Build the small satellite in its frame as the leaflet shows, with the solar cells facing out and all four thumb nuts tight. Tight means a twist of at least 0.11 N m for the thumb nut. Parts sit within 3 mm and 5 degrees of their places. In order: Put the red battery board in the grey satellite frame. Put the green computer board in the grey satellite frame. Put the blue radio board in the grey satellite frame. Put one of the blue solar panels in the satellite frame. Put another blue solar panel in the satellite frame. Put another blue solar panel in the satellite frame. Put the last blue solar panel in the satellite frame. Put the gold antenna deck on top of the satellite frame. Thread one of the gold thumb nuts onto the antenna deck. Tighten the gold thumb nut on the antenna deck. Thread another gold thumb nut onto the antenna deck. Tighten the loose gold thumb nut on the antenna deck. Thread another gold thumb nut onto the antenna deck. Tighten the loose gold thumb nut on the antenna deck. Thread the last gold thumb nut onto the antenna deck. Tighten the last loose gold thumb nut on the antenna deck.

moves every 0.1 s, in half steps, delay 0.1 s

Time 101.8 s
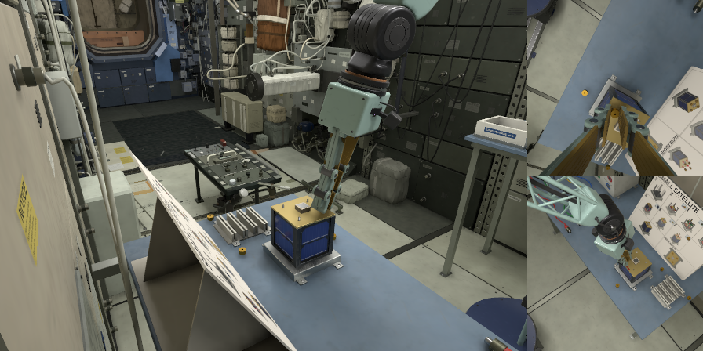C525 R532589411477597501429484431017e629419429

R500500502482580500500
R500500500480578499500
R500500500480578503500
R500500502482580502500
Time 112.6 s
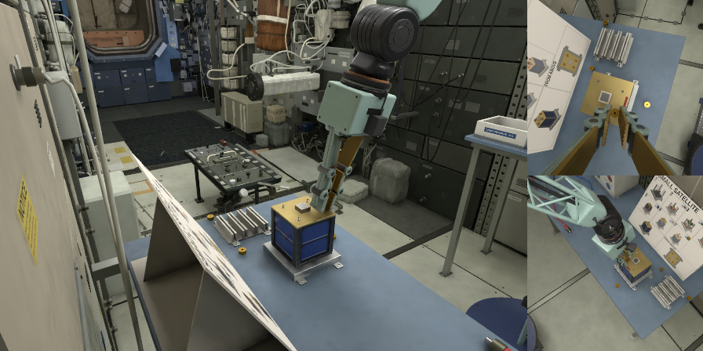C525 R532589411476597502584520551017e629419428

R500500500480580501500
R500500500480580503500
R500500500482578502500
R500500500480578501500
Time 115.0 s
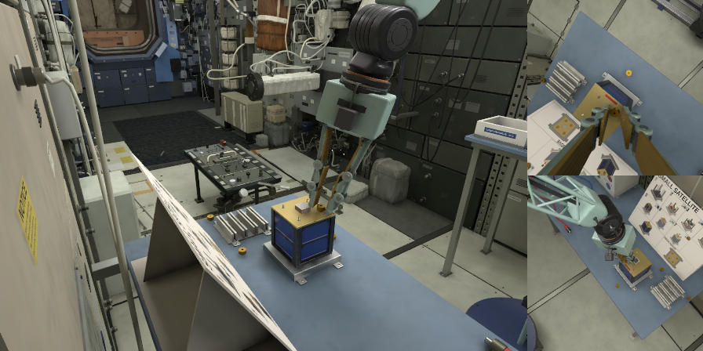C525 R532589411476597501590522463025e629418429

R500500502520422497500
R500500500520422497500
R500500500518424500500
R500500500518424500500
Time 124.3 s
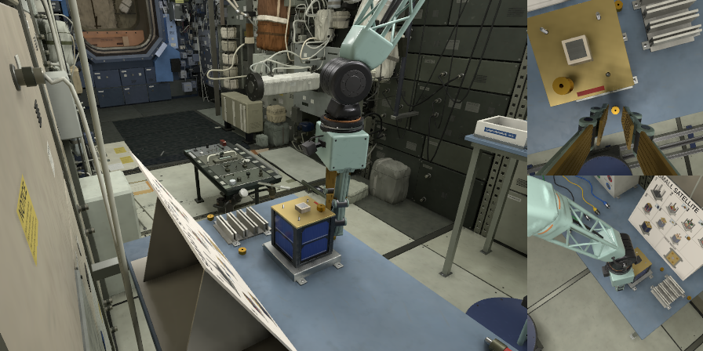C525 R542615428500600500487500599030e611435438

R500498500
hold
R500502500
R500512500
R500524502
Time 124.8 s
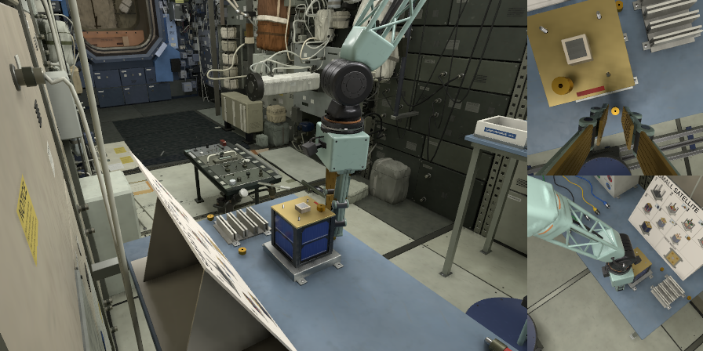C525 R542616428500600500487500599030e611436437

R502526502
R502518500
R500508500
hold
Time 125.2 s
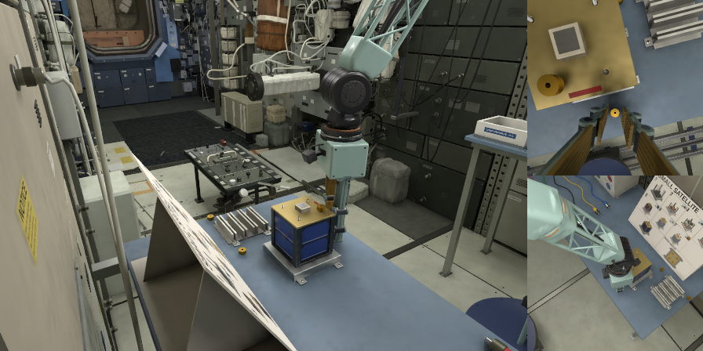C525 R542620428500600500487500599030e609438437

hold
R500500500500500500480
hold
hold
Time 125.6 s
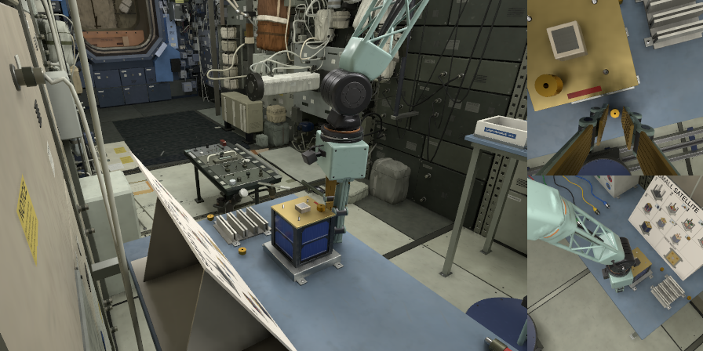C525 R542620428500600500487500599030e609438437

hold
hold
hold
R500500500500500500494
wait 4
R500474498500494500500
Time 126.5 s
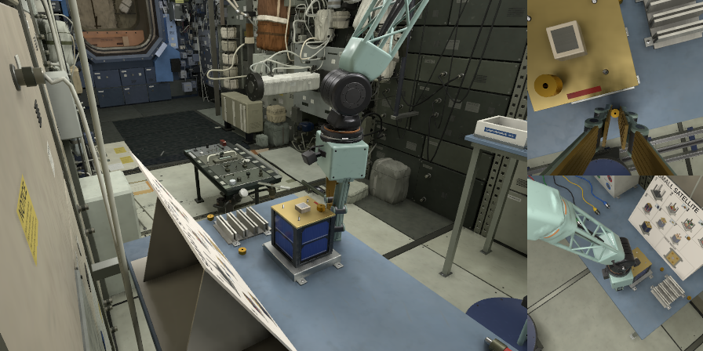C525 R542620428500600500487500599016e609438437

R498448498500486500500
R494424499500464500500
R490416497500442498500
R489408495499432496500
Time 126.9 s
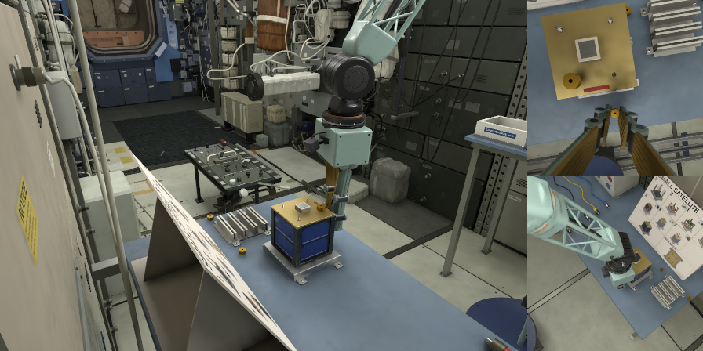C525 R541608428499600500468500595016e616429438

R487408494500430498500
R485414494500430498500
R483414494502430500500
R479420493502428500500
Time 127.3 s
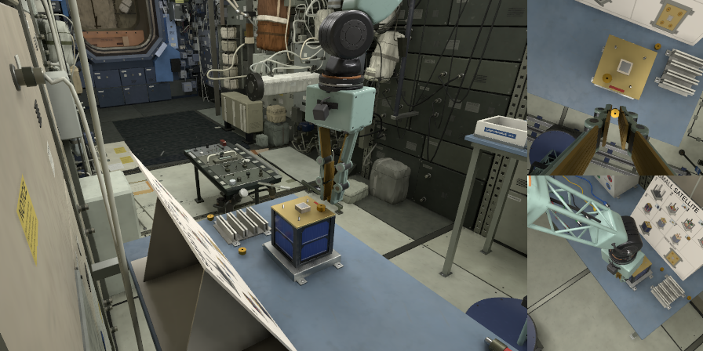C525 R538585427499600500420500559016e625421439

R472432489500430498500
R457468483500432498500
R445504479500436498500
R451532482500448500500
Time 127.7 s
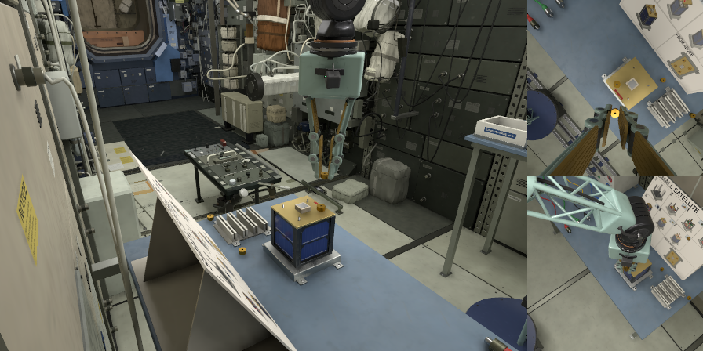C525 R532576424500600500401500517016e623422438

R466542488500464502500
R483540494499480504500
R492534497499490504500
R498518500
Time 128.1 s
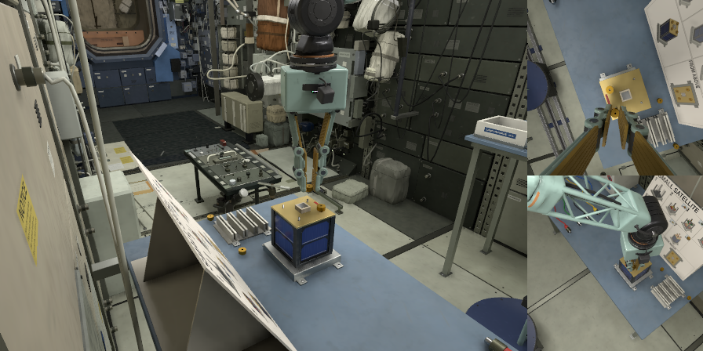C525 R525585421501600500400501492016e617429436

hold
hold
R500502500
R500506500
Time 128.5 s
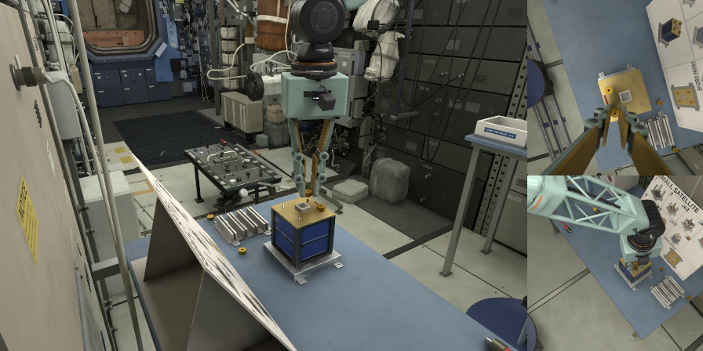C525 R525586421500600500400500492016e617429436

R500508500
R500510500
R500512500
R500512500
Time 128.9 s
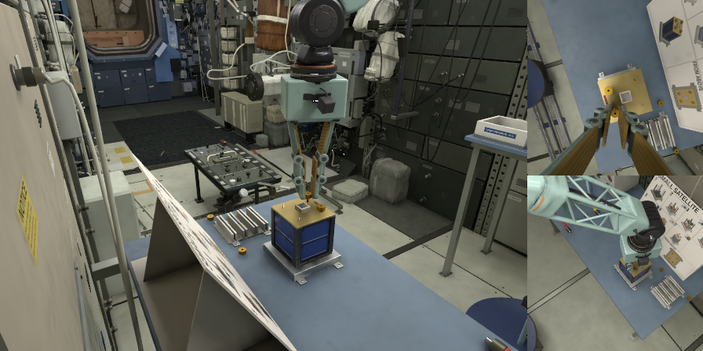C525 R525588421500600500400500492016e616430436

hold
R500504500
hold
hold
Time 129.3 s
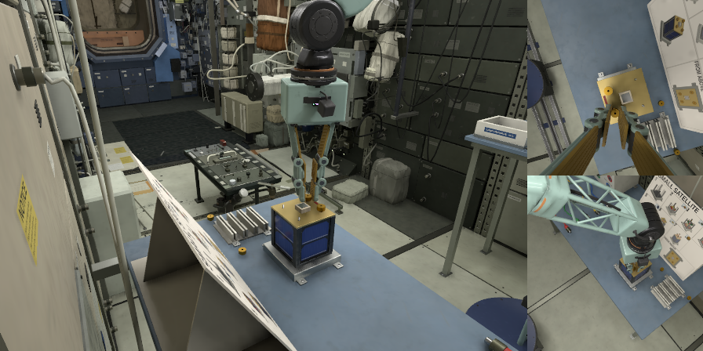C525 R525588421500600500400500492016e616430436

R500502502491506505506
R502500504481510511500
R503500506477516511500
R503500506480522505500
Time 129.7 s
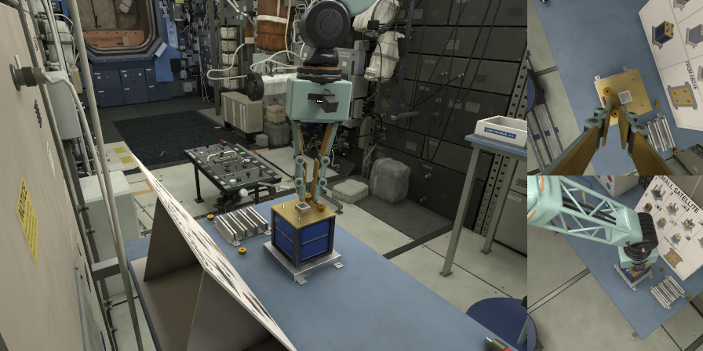C525 R525589422491599488400491500017e619426442

R501500506482528500500
R501500504486534498500
R501500504491552491500
R500498502494570483500
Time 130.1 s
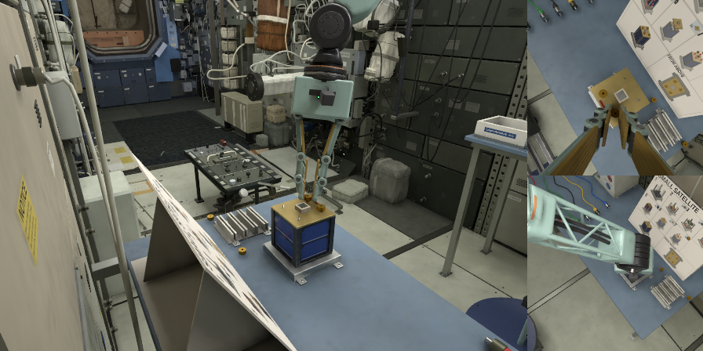C525 R526589422489597479407497536016e620424447

R500500500494578483500
R500500500490578485500
R500500502490578485500
R500500502489578481500
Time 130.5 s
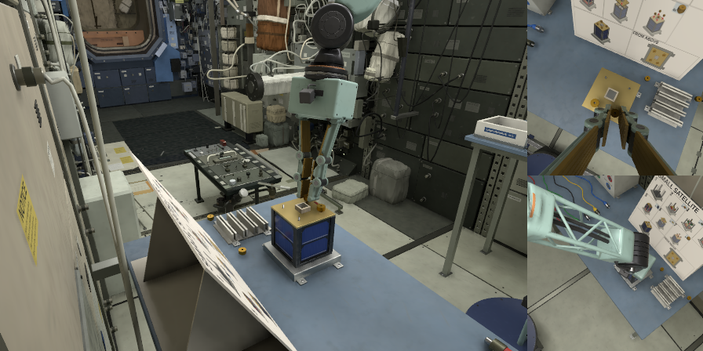C525 R526589422487597479438509578016e620424446

R500498502491578481500
R500498502490578483500
R500500502490578483500
R500500502490580483500
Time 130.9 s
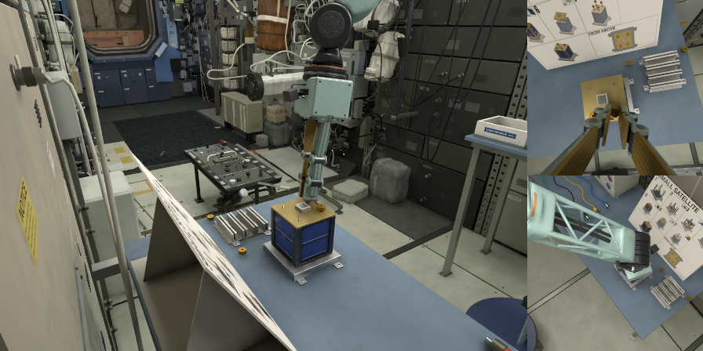C525 R526589422489597480494520598017e620424446

R500500502490580483500
R500500502490578485500
R500500502490578483500
R500500502490578483500
